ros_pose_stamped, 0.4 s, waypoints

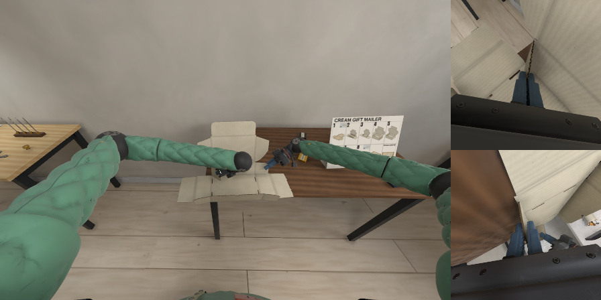R 723 -234 49, -23 78 -58, -95 -6 31, 7. L 668 34 67, 36 52 -77, 64 -74 -20, 2. Base. Head 0 41. Camera 148 -4 694, 74 0 -67, 0 -100 0
right_pose: {position: {x: 0.7232, y: -0.2342, z: 0.0492}, orientation: {x: -0.597, y: 0.658, z: 0.415, w: 0.198}}
right_gripper: {position: 0.0071}
left_pose: {position: {x: 0.6679, y: 0.0342, z: 0.0672}, orientation: {x: -0.893, y: -0.298, z: -0.269, w: 0.203}}
left_gripper: {position: 0.0020}
base: {forward: 0.0000, left: 0.0000, turn_left: 0.000}
head: {pan: 0.000, tilt: 0.721}

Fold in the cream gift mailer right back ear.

right_pose: {position: {x: 0.7234, y: -0.2342, z: 0.0497}, orientation: {x: -0.596, y: 0.658, z: 0.414, w: 0.198}}
right_gripper: {position: 0.0086}
left_pose: {position: {x: 0.6782, y: 0.0244, z: 0.0651}, orientation: {x: -0.851, y: -0.378, z: -0.256, w: 0.259}}
left_gripper: {position: 0.0000}
